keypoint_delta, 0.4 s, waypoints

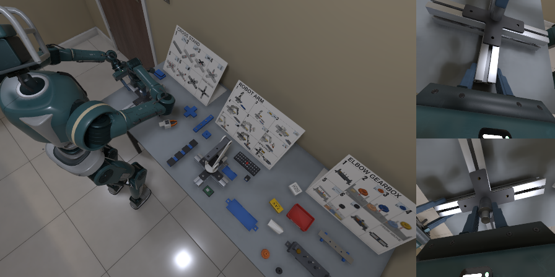R -330 1066 843, -1 100 -1, 69 0 -72, 29. L -422 1135 934, 52 68 -53, -70 -1 -71, 40. Base. Camera 1158, 5 89 45, 100 -5 0

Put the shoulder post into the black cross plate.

R503500499525500503472500503 L500500500508501509491500492 B500500500
